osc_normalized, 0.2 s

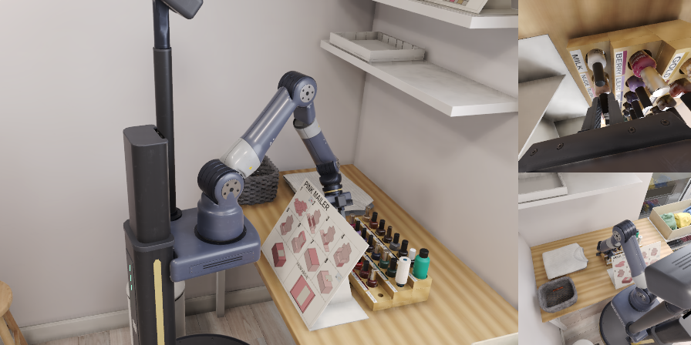R 485 -58 95, 0 -53 -85, 100 0 0, 15. Base. Camera -482 -1271 1034, 42 80 -44, 89 -45 4

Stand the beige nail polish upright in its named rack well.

[0.000, 0.001, -0.032, 0.000, 0.000, 0.000, 0.82, 0.000, 0.000, 0.000]
